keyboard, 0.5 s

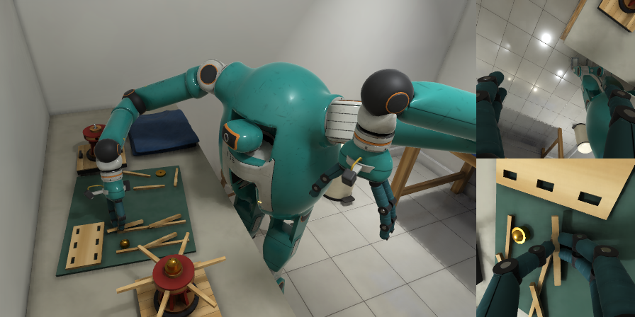R -331 761 721, 11 92 -36, -53 37 76, 3, tips 0 -10 145, 12 10 146, -12 10 147. L 230 426 462, 0 100 0, -75 0 66, 126, tips 0 75 145, 12 -74 147, -12 -74 147. Base. Camera 792, 2 57 82, 100 -4 0

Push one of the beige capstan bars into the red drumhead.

R> a5 r89 w23 i2 e7 l2 x3
